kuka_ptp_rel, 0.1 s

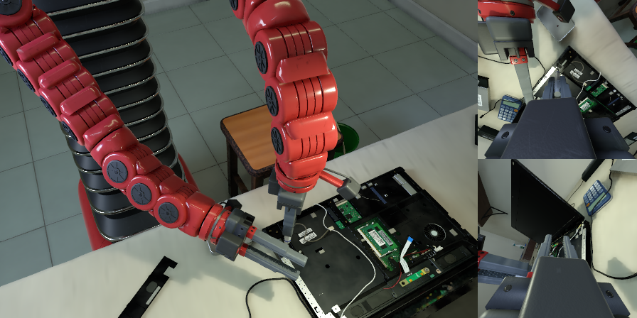R joints -14 15 -4 3 136 -9 -81, 761 173 111, 77 61 -16, 13 -40 -91, 24. L joints 28 31 -17 -5 2 -23 -128, 691 200 122, 1 0 -100, -72 69 -1, 10. Torso joints 732. Camera 1018 -49 763, -60 27 -75, 43 91 -1

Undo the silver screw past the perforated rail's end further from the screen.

R: PTP_REL {A1 -0.21, A2 0.13, A3 0.11, A4 -0.20, A5 0.68, A6 -0.10, A7 -0.53}
L: PTP_REL {A1 -2.55, A2 0.17, A3 1.77, A4 -0.49, A5 -0.07, A6 0.42, A7 10.27}
L: GRIP(0.0)
